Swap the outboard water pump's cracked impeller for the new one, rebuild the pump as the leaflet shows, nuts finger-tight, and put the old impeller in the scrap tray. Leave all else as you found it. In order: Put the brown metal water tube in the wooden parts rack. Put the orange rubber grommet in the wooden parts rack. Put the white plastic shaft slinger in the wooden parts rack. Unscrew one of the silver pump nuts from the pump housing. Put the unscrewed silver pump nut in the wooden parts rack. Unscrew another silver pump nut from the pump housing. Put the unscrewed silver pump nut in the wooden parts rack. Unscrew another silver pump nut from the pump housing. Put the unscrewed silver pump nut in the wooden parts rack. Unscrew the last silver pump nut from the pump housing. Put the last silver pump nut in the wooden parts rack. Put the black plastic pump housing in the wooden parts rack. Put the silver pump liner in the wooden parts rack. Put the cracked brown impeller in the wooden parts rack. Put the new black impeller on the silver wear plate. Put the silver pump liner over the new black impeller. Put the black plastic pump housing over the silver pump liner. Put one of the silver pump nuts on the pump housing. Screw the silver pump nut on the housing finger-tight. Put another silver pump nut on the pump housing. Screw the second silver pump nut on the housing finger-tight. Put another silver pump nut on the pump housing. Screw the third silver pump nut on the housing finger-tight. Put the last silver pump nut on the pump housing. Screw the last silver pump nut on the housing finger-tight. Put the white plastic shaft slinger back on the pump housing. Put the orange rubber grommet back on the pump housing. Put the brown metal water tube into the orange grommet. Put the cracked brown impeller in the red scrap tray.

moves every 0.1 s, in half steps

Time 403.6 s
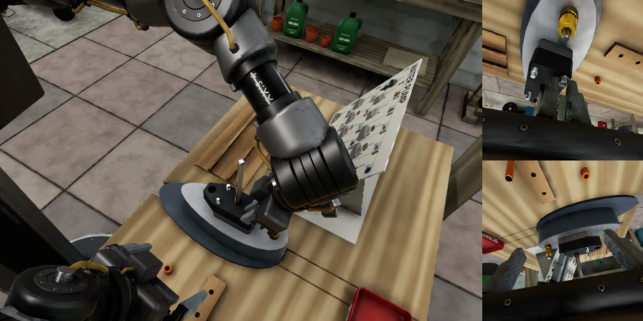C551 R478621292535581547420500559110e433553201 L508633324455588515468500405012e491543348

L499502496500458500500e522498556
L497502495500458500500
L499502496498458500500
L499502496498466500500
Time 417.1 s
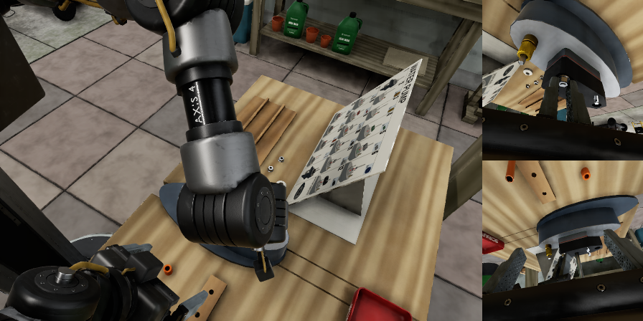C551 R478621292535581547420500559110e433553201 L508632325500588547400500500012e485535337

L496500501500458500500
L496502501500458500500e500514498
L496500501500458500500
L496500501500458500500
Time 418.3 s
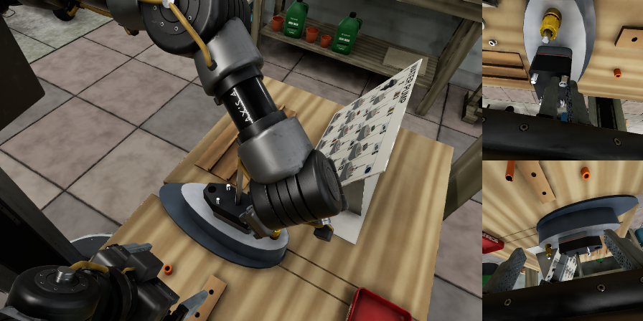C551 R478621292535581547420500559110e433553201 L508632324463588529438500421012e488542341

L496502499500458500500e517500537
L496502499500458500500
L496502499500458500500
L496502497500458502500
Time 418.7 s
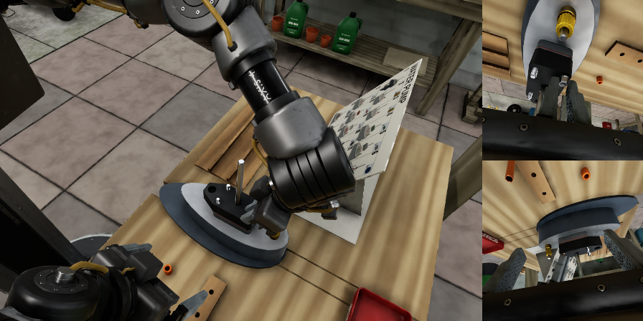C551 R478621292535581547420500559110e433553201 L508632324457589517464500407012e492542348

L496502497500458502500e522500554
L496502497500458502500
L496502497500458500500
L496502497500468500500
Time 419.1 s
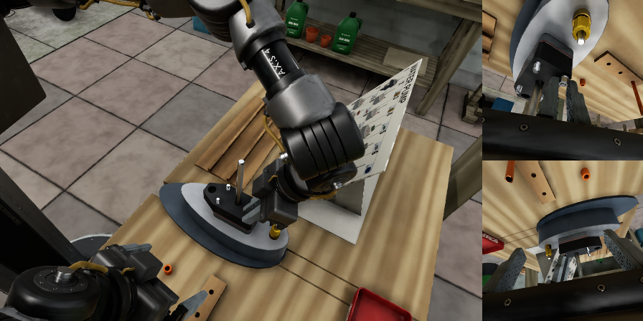C551 R478621292535581547420500559110e433554201 L508632324453588504493500400012e496543360

hold
L496502499500496500500
hold
hold
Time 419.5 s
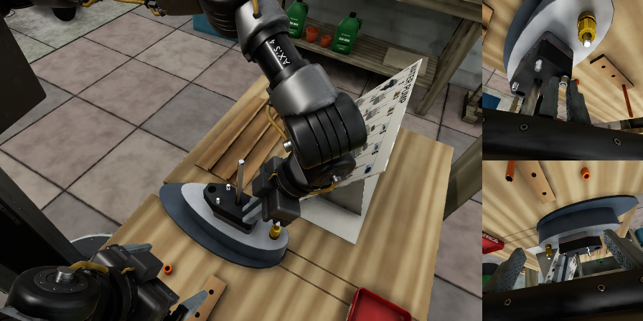C551 R478621292535581547420500559110e433554201 L508632324453588500501500400012e497543363

L496502499500500502514
L496502499498500502510
hold
hold
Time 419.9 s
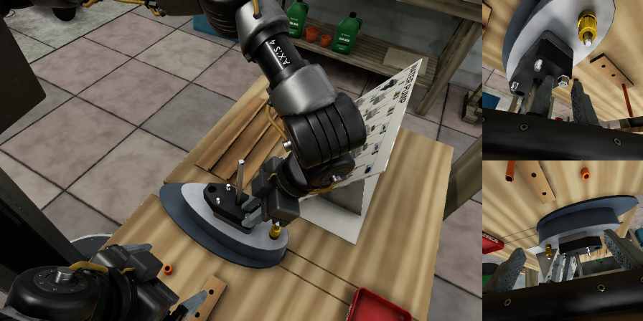C551 R478621292535581547420500559110e433554201 L507633324453588499501500400024e497544364

hold
hold
L500500500500504498500
L500500500500516498500
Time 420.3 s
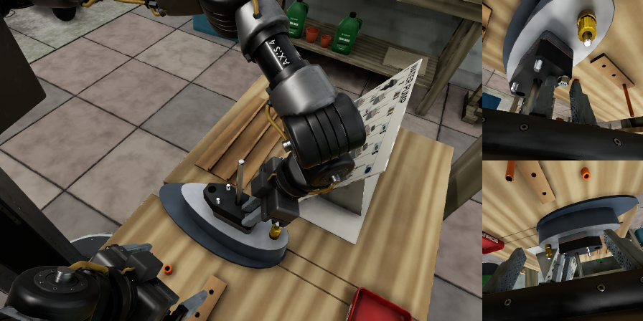C551 R478621292535581547420500559110e433554201 L507633324453588500499500400022e497544364

L500498500500532500500
L500498500502542500500
L500500500502542500500
L502500502500542500500
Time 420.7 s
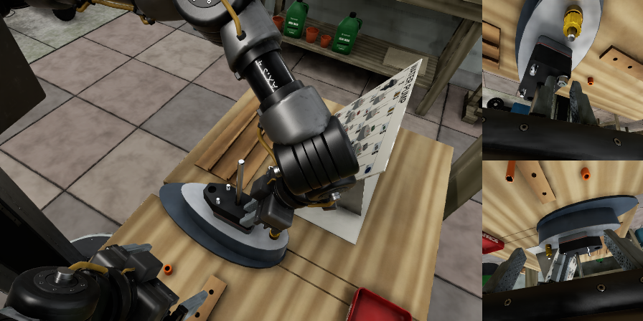C551 R478621291535581547420500559110e433554201 L507633324455588513472500404022e493542352

L501500504500542500500
L499498504500542500500
L500498502500542500500
L502498500500542500500
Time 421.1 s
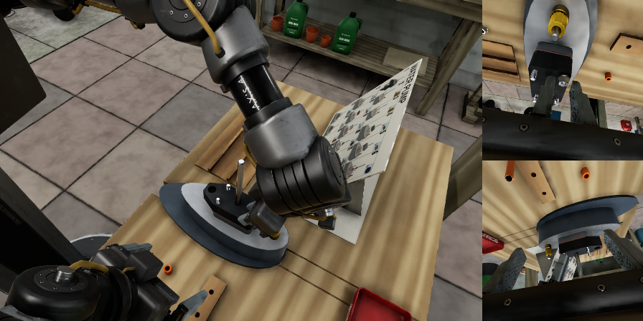C551 R478621292535581547420500559110e433554201 L507632324460588526445500417022e489540344

L502500500500544500500
L500500502500542498500
L500502502500542498500
L502500502500542500500
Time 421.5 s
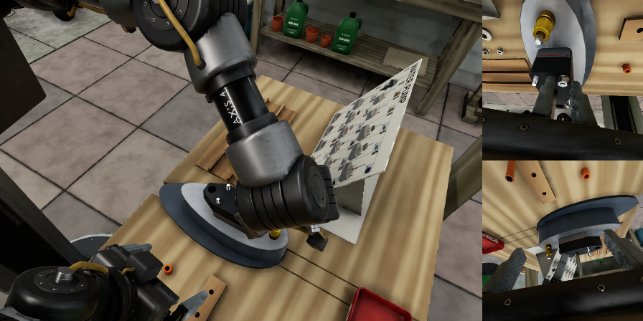C551 R478621292535581547420500559110e433554201 L508633325471588536422500437022e486539338

L500498502500542500500
L500498502500542500500
L502498502500542500500
L502500500500542500500
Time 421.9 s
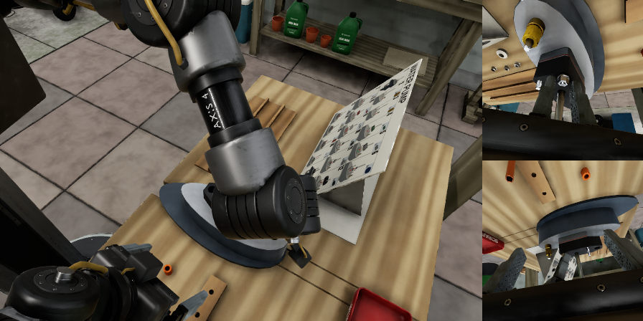C551 R478621292535581547420500559110e433554201 L508632325482588543407500462022e484536335

L502500500500542500500e497492495
L502500500500542500500
L502500502500542500500e501490504
L502500500500542500500e503492509
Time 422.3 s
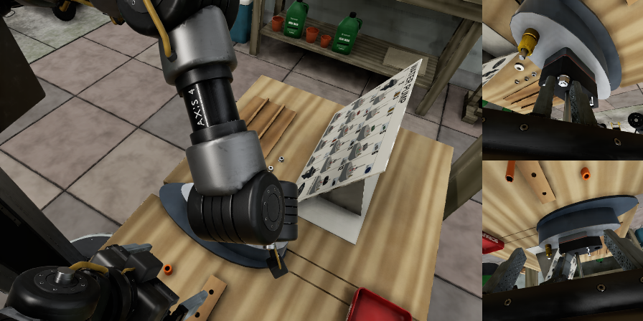C551 R478621292535581547420500559110e433554201 L508632325496588547400500492022e483534335

L502500500500542500500
L502500498500542498500
L500500498500542498500e503488507
L500500498500542500500e508494513
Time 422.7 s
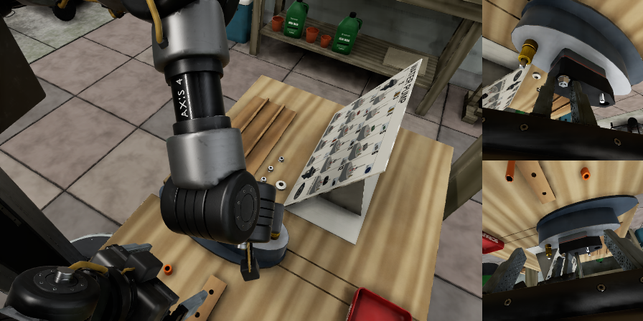C551 R478621292535581548420500559110e433554201 L509633325511588546402500522022e484531336

L500500500500542502500
L502500500500540500500
L502500500500538500500
L500500500500526500500
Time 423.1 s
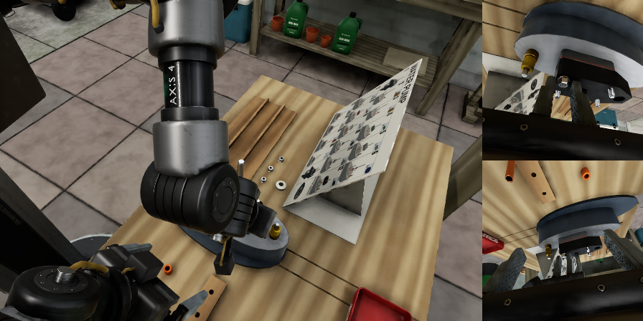C551 R478621292535581547420500559110e433554201 L509633325522588541412500548022e484528338

hold
hold
hold
L500500500500500500478
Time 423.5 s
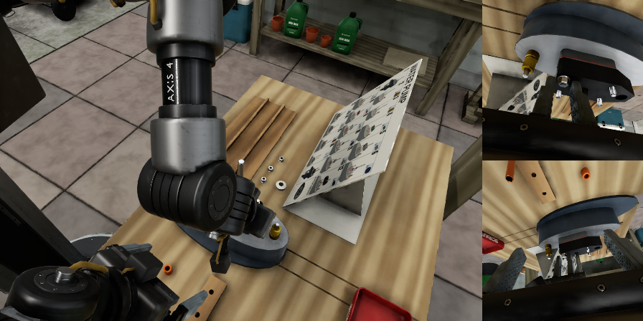C551 R478621292535581547420500559110e433553201 L509633325523588541413500549022e484528339

hold
hold
hold
hold
hold
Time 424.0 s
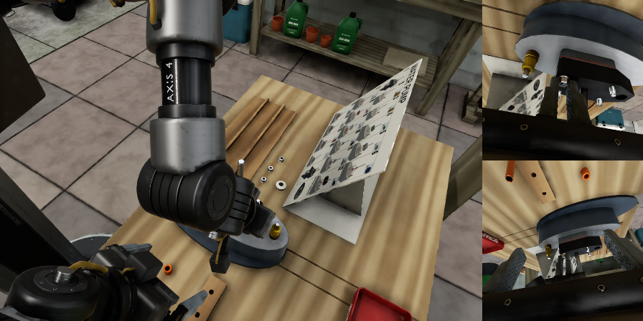C551 R478621292535581547420500559110e433553201 L509633325523588541413500549012e484528339

L500500500500490500500
L500500500500474500500
L500498500500462500500
L498498502500460500500
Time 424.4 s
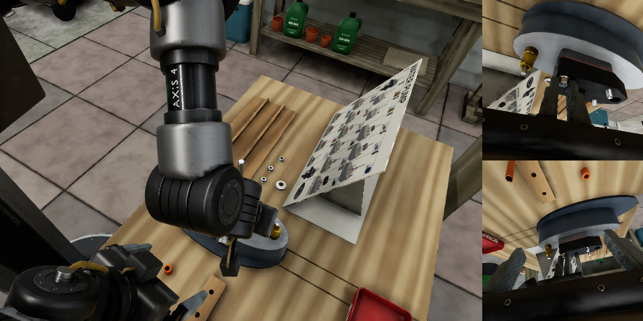C551 R478621292535581547420500559110e433553201 L509633325516588544407500536012e484530338

L498498502500458500500
L498498502500458498500
L498498502500458498500
L498498502500458498500
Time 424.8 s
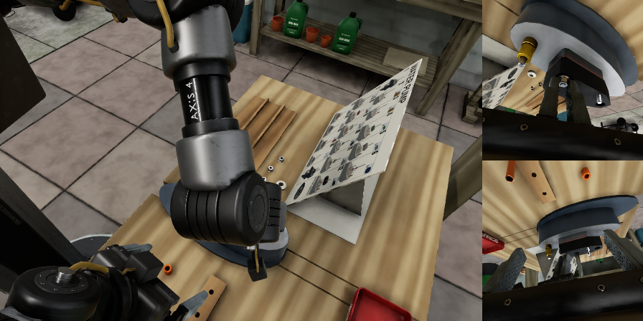C551 R478621292535581547420500559110e433553201 L509633325503588547400500507012e485534337

L498498502500458500500
L498498502500458500500
L498498502500458500500e499510496
L496498501500458498500
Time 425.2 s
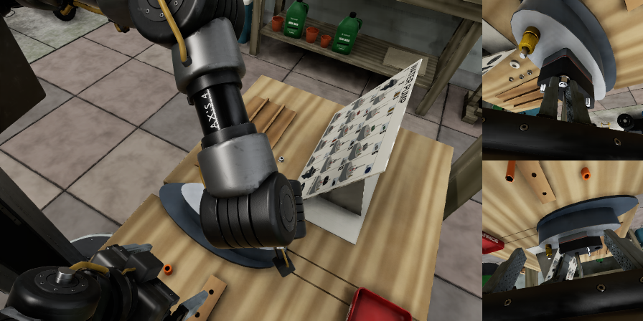C551 R478621292535581547420500559110e433553201 L508633325488588545403499476012e485538337

L496498501500460498500
L498498502500458500500e500508500
L498498502500458500500
L498498502502458500500e504506503
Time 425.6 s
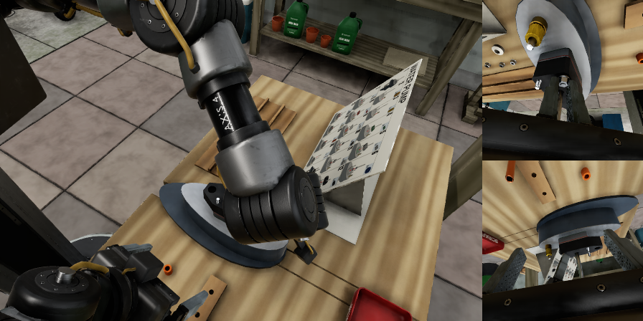C551 R478621292535581547420500559110e433554201 L508632325476589540414500449012e485540337

L498498500502458500500
L498498500502458500500
L498498500500458500500e511502520
L496498497500458500500
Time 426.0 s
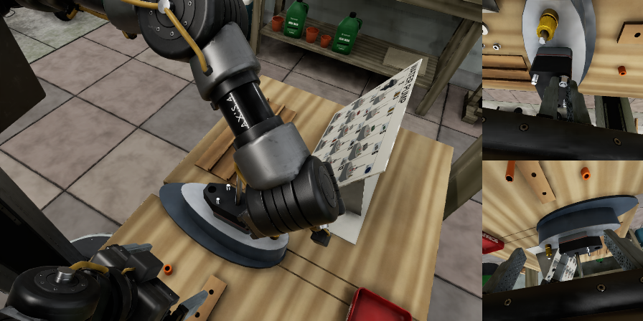C551 R478621292535581547420500559110e433554201 L508632325465588531433500426012e487542339

L496500497500460500500
L496500497500460500500e517500533
L498500498500458500500
L498500498500458500500
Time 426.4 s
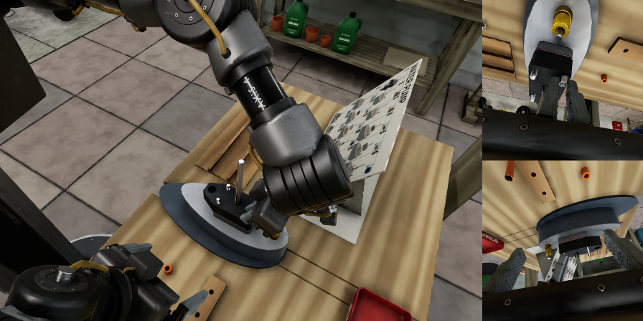C551 R478621292535581547420500559110e433553201 L508632324458588520457500410012e491542346

L498500498500458500500
L497500495500458500500e522500554
L497502495500458500500
L497502495498458500500
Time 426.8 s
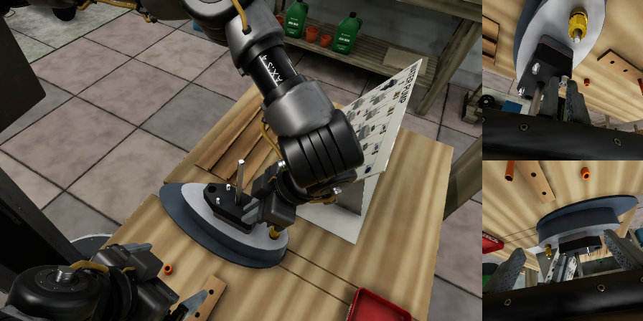C551 R478621292535581547420500559110e433553201 L507632324454589507486501401012e495543356

L499502496498468502500
L498502498498484502500
hold
L498502498500500500500
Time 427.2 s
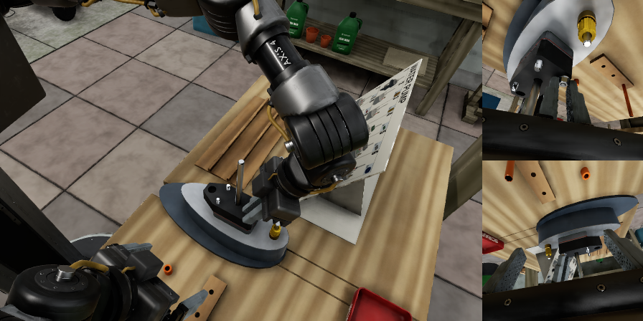C551 R478621292535581547420500559110e433554201 L507632324453588500501500400012e497544363

hold
L498502498500500500514
L498502498500500500510
hold
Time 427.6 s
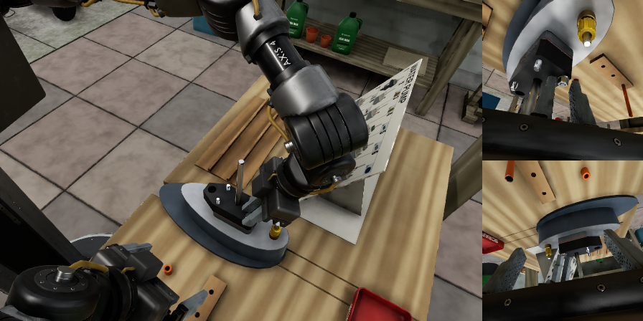C551 R478621292535581547420500559110e433554201 L507633324453588500501500400022e497544363

hold
L500500500500504500500
L500500502500518500500
L500498502500532500500
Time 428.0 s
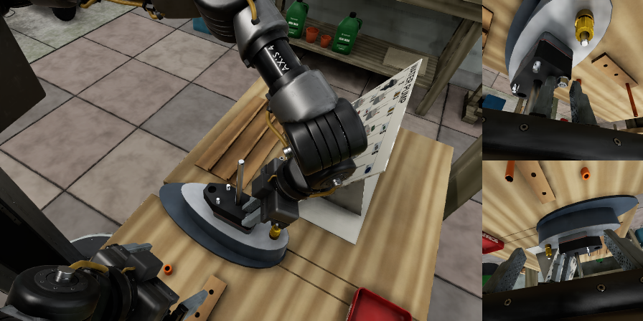C551 R478621292535581547420500559110e433553201 L507633324453588503493500400022e496544361

L498498500500540500500
L500500500500542500500
L500500502500542500500
L501498504500542500500
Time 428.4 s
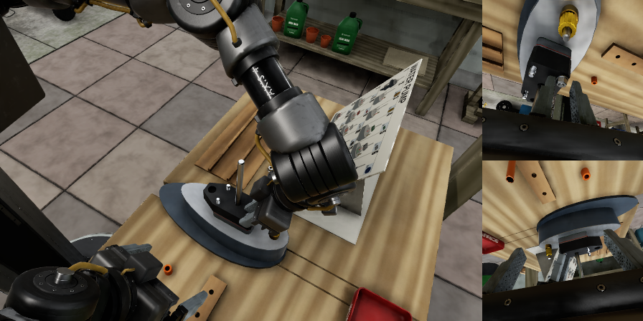C551 R478621292535581547420500559110e433553201 L507633324456588516465500406022e492542350

L501498504500544500500
L502500502500542500500
L500500500500542500500
L502498502500542498500
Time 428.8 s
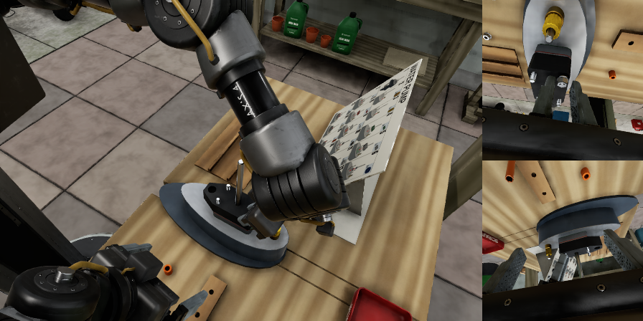C551 R478621292535581547420500559110e433553201 L508633324462588529439499421022e488540341

L501498504500542498500
L499500504500544500500
L500500502500542500500
L500500500500542500500
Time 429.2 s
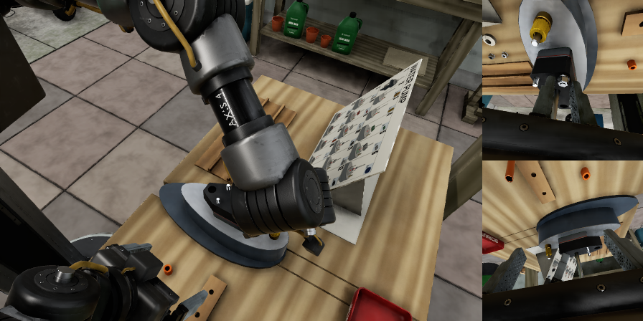C551 R478621292535581547420500559110e433553201 L508632325473588538418500443022e485538337

L502500500500542500500
L502500500500542500500
L502500500500542500500
L502500502500542500500e497492495
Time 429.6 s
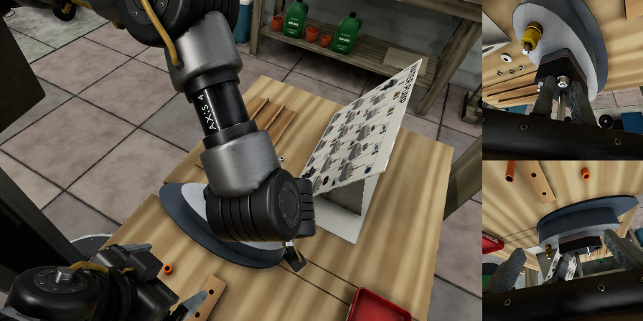C551 R478621292535581547420500559110e433553201 L508633325485588545405499470022e483536335

L502500502500542498500
L502498500500542498500e500488502
L502498500500542500500
L500498500500542500500e505490509
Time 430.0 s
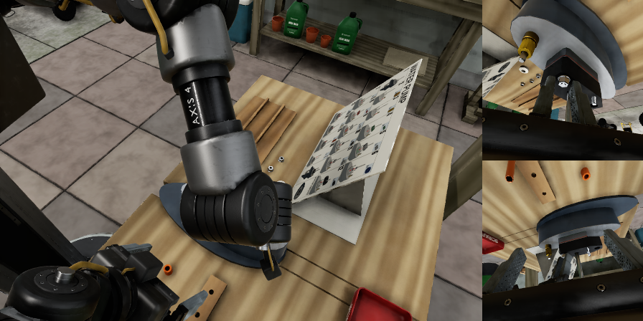C551 R478621292535581547420500559110e433554201 L509632325500588547400500499022e483533335

L502498500500542500500
L502500500500542500500
L500500500500542500500e504490513
L500498500500542500500
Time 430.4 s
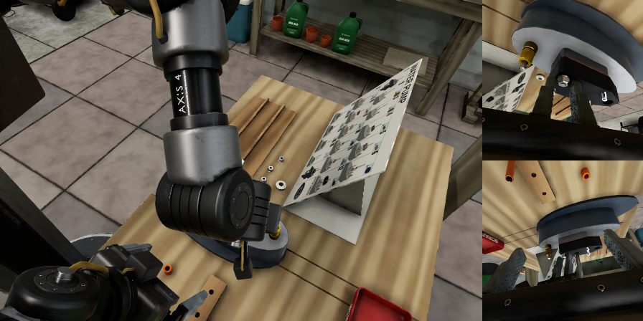C551 R478621292535581547420500559110e433553201 L509632325514588545404500529022e484530337

L502500500500542500500
L502500498500538500500
L500500498500524500500
L500498500500510500500
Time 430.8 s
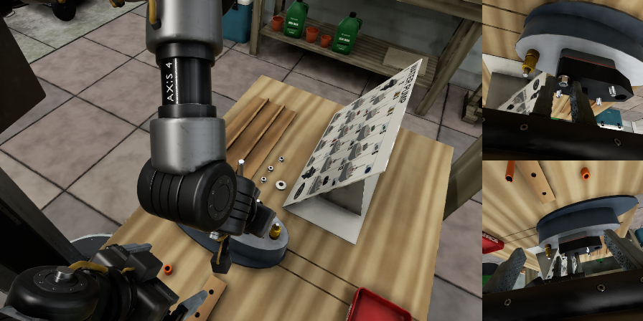C551 R478621292535581547420500559110e433554201 L509632325523588541413500549022e484528338

hold
hold
L500500500500500500478
hold
hold
